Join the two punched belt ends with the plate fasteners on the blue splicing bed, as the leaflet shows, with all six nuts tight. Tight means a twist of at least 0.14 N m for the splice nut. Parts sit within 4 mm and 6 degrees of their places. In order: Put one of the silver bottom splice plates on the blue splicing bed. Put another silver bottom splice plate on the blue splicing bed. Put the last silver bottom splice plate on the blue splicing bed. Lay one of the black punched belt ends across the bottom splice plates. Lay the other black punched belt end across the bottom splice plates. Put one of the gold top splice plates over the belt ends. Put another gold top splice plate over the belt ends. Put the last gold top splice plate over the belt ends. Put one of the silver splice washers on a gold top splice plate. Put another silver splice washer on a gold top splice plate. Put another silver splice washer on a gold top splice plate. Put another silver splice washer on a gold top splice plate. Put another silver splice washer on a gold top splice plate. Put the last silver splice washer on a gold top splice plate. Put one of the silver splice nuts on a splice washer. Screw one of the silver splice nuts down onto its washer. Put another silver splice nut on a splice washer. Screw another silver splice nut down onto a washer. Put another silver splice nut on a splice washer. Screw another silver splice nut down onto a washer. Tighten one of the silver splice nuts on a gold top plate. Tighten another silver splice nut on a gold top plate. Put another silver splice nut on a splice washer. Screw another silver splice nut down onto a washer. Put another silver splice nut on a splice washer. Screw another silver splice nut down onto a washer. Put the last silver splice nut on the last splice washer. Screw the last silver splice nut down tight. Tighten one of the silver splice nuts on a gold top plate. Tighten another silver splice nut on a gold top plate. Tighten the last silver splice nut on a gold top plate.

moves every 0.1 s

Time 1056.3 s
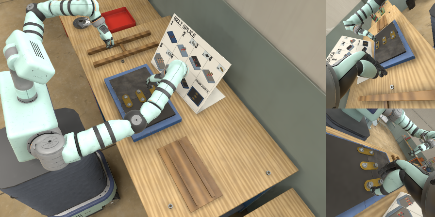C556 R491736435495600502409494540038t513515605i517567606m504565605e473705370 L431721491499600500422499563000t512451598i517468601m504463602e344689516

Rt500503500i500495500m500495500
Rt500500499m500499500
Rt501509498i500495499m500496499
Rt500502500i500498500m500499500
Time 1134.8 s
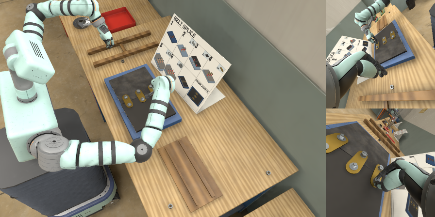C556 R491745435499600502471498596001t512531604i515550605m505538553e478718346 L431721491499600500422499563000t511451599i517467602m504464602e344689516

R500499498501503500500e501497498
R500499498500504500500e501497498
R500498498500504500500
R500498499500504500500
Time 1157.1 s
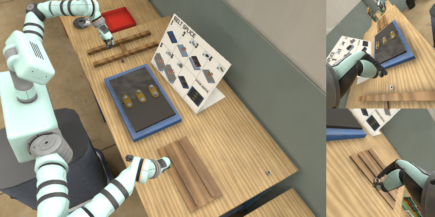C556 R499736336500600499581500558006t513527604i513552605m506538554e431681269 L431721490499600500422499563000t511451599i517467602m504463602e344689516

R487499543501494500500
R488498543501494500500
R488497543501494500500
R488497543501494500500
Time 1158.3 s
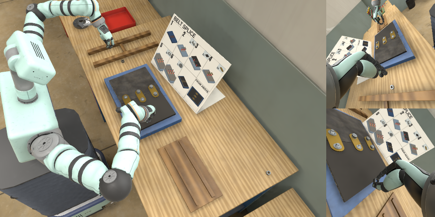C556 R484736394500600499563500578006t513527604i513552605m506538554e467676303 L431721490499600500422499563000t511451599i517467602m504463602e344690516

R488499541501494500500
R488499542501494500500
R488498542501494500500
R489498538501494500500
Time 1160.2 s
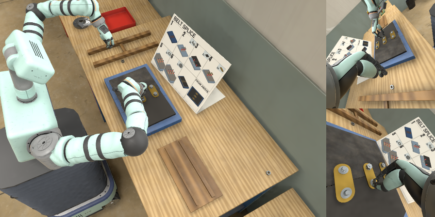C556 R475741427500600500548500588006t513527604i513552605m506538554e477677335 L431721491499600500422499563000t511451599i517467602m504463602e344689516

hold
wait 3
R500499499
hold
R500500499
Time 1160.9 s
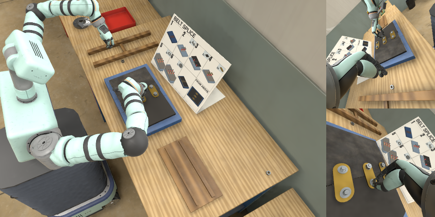C556 R475741427500600500548500588006t513527604i513552605m506538554e477678335 L431721491499600500422499563000t511451599i517467602m504463602e344689516

R500500499
R500500499
R499501499
hold
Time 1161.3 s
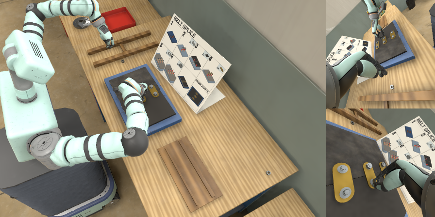C556 R476742427500600500547500588006t513527604i513552605m506538554e477678335 L431721491499600500422499563000t511451599i517467602m504463602e344689516

R499500498
R499501498
R499501499
R499501499
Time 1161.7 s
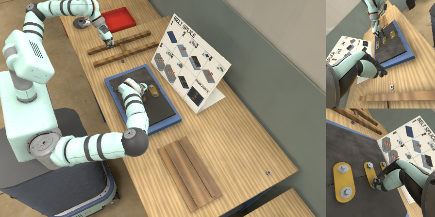C556 R475743427500600500548500588006t513527604i513552605m506538554e477679335 L431721491499600500422499563000t511451599i517467602m504463602e344689516

hold
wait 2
Rt501509497i501491498
R500499498500501500500t501510497i501490497
R500499498500508500500m500500499
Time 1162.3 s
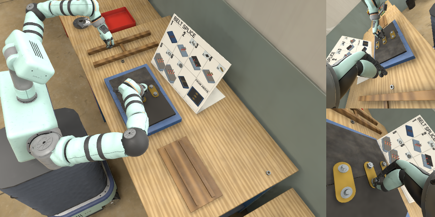C556 R475743427500600500550500587005t514528604i513552605m506538554e477679336 L431721491499600500422499563000t511451599i517467602m504463602e344689516

R500499498500517500500i501489497
R500499498500526500500
R500499499500533500500t500510497
R500499499500536499500
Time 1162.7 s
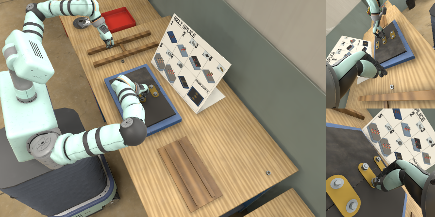C556 R475743427500600500581500559005t514527604i513552605m506537553e476675343 L431721491499600500422499563000t511451599i517467602m504463602e344689516

R500499498500536499500
R500499498500536500500
R500499499500536500500
R500499499499536500500
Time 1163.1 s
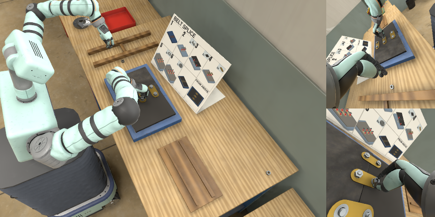C556 R475743427500600500600500507005t513526604i513551605m506537553e470668357 L431721491499600500422499563000t511451599i517467602m504463602e344689516

R499499499499535500500
R499499499500529499500
R499499498500522499500
R499499498500512500500
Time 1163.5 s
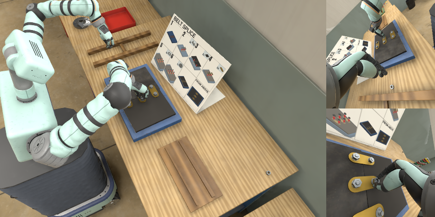C556 R475743427500600500595500470005t513526604i513551605m506537553e462663369 L431721491499600500422499563000t511451599i517467602m504463602e344689516

hold
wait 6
Rt501506499i501495499
R500500498t499500500i500499500
Rt500499500i500501500
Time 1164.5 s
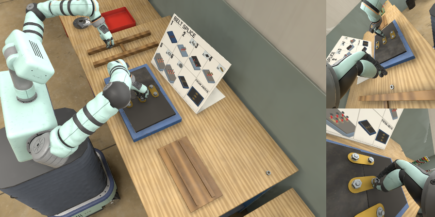C556 R475743427500600500594500467007t512525605i513552605m506537553e462663370 L431721491499600500422499563000t511451599i517467602m504463602e344689516

Rt500498500i500502500
Rt500498500i500502500
Rt500498500i500503500
Rt500493500i499507500m500499504
Ri500507500m500500505
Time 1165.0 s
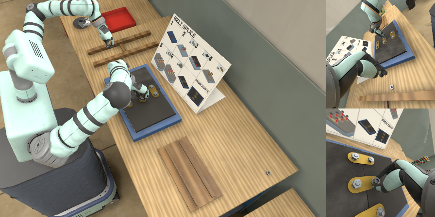C556 R476743427500600500594500467012t512522605i513556605m506537553e462663370 L431721491499600500422499563000t511451599i517467602m504463602e344689516

Rt501496500i500505500m500500505
Rm500500505
Rm500500505
hold
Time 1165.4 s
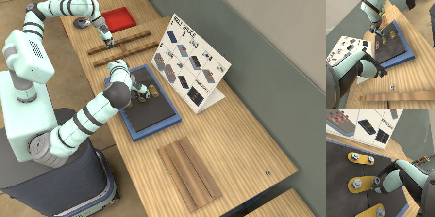C556 R475743427500600500594500467019t513518605i513561605m506537560e462663370 L431721491499600500422499563000t511451599i517467602m504463602e344689516

R499499499500494500500
R500499499500482500500
R500498498500469500500
R500498498501458500500
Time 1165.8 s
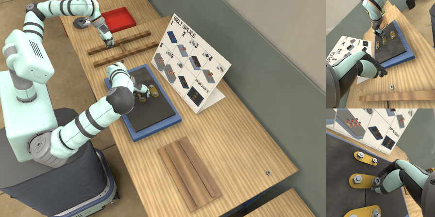C556 R475743428500600499599500486019t513518605i513561605m506537562e466665364 L431721491499600500422499563000t511451599i517467602m504463602e344689516

R500499498501451500500
R500499498500448500500
R500499498500448501500
R499499498501449501500e511523457
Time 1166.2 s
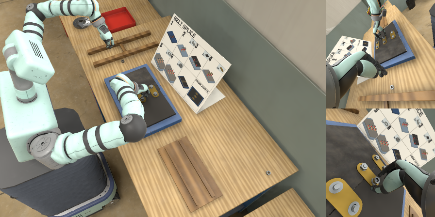C556 R476743427500600498576501565019t513518605i513561605m506537562e476676343 L431721490499600500422499563000t511451599i517467602m504463602e344689516

R499498499501449501500e507520466
R499498499501448501500e505520475
R500500499501448501500e506525485
R501497500501449501500
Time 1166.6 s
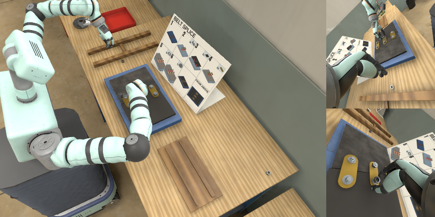C556 R475743427501600498508502600019t513518605i513561605m506537562e478684332 L431721491499600500422499563000t511451599i517467602m504463602e344689516

R501499500501449501500
R500497500501448501500
R498499499501448502500
R497499500500448502500
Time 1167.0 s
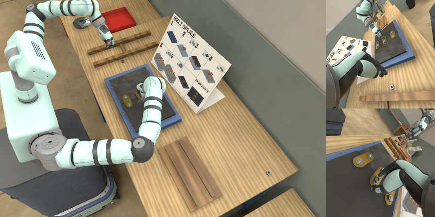C556 R476743427501600500435501576019t513518605i513561605m506537562e481697339 L431721491499600500422499563000t511451599i517467602m504463602e344690516

R498498500500454501500
R498498500500463500500
R498498499500476500500e494507527
R499499498499489500500e496505515
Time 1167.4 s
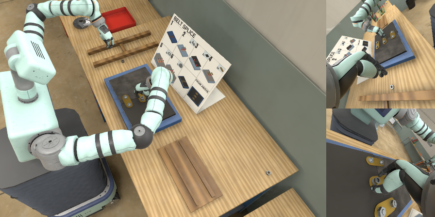C556 R476743427500600501405500530019t513518605i513561605m506537562e479701353 L431721491499600500422499563000t511451599i517467602m504463602e344689516

R499499498
hold
hold
Rt500506500i500495500
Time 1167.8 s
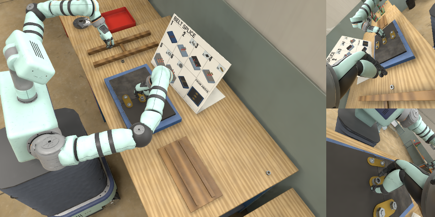C556 R476743427500600500404500528019t513518605i513561605m506537562e479701354 L431721491499600500422499563000t511451599i517467602m504463602e344689516

hold
Rt500506500i500495500
Rt500505500i500494500
Rt499505500i500495500
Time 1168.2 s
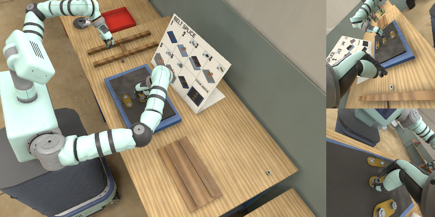C556 R476743427500600500404500528010t513524605i513556606m506537562e479701354 L431721491499600500422499563000t511451599i517467602m504463602e344689516

Rt499505500i500494500
Rt500505500i500499500
Rt500503499i500496499
Rt501507497i502491497m500500499
Rt501510496i502487496m500500497
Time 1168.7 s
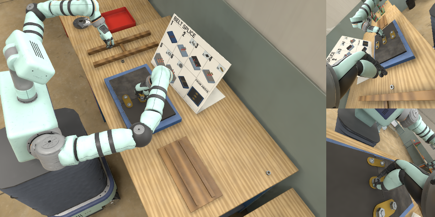C556 R476743427500600500404500528005t513528605i513553606m506537562e479701354 L431721491499600500422499563000t511451599i517467602m504463602e344689516

R499499499500507500500t501511496i502487495
R499499498500518500500i502487496m500500497
R500499498500531500500i502488496m500500497
R500498498500543500500
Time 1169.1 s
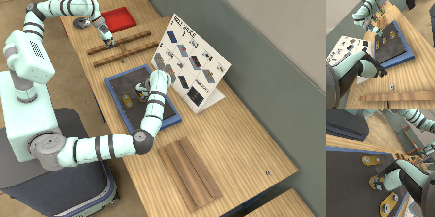C556 R476743427500600499420501560005t512528604i513552605m506537558e480702347 L431721491499600500422499563000t511451599i517467602m504463602e344689516

R500499498501549499500m500500497
R500499498501551499500e500481466
R500498498501552500500
R501498499501552500500m500500498
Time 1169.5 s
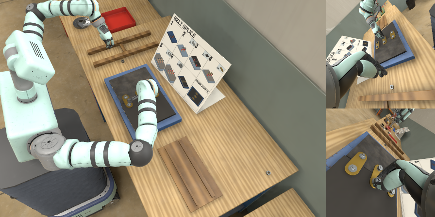C556 R475743427500600499485502599004t513528604i513553605m506537555e480694333 L431721491499600500422499563000t511451599i517467602m504463602e344689516

R500498498501551500500
R500499498501551500500
R500499498501552500500m500501498
R500498498500552499500
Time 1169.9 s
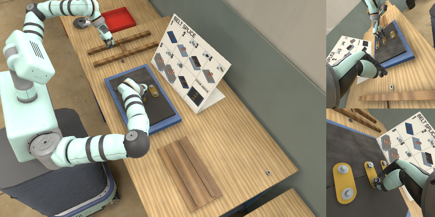C556 R475743427499600500559501580005t513528604i513553605m506538553e478682336 L431721491499600500422499563000t511451599i517467602m504463602e344689516

R500498498500552499500
R500498498500552499500
R500498498500552499500
R500498498500551499500
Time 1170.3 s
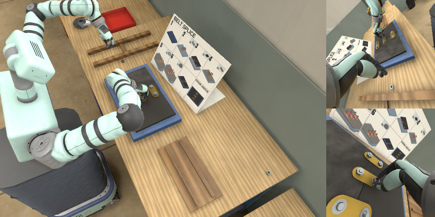C556 R475743427499600500599501514005t514527604i513552605m506538552e473672354 L431721491499600500422499563000t511451599i517467602m504463602e344689516

R500498498499546499500
R500498498499537499500
R499498498500524499500
R499498498500510500500
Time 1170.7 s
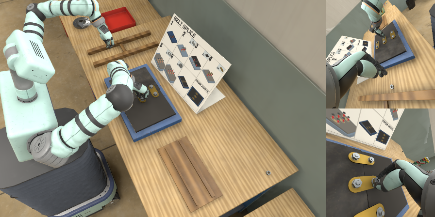C556 R475743427500600500595500467006t513526604i513551605m506538552e464665369 L431721491499600500422499563000t511451599i517467602m504463602e344689516

hold
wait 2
Rt500506499i500495499
R500499498t500499500i500499500
Ri500501500
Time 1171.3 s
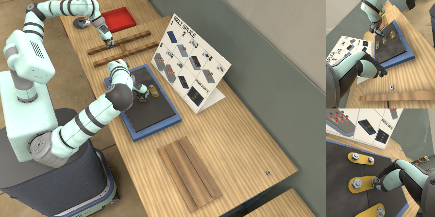C556 R475743427500600499594500467007t513525605i513552605m506538552e464665369 L431721491499600500422499563000t511451599i517467602m504463602e344689516

Rt500499500i500502500
Rt500499500i500502500
Rt500498500i500503500
Rt500492500i500507500m500499504
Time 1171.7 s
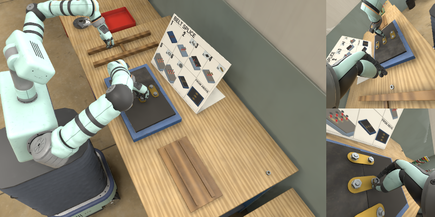C556 R476743427500600499594500467011t513523605i513554605m506538552e464665369 L431721491499600500422499563000t511451599i517467602m504463602e344689516

Ri500507500m500499505
Rt500495500
Rt499499500m499500505
Rm499500505
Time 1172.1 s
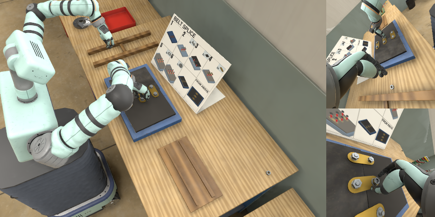C556 R475743427500600499594500467020t513517605i513561605m505537559e464665369 L431721491499600500422499563000t511451599i517467602m504463602e344689516

hold
R499499499500494500500
R499499499500482500500m500500501
R500499499501469500500
